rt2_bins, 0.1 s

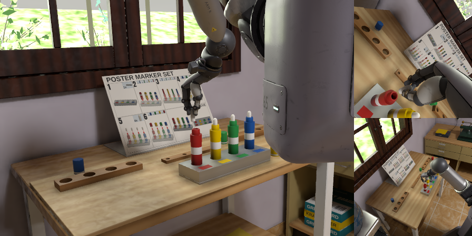R 187 -522 191, 1 0 -100, 58 -81 1, 5, tips 12 29 104, 19 46 105, 5 46 105, -9 36 47. Base. Camera 231 371 365, 0 -98 -21, -100 1 -4

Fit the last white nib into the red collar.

0 128 129 125 128 128 128 255 128 128 128 128 128 128 128 128 128 128 128 128 128 128 128
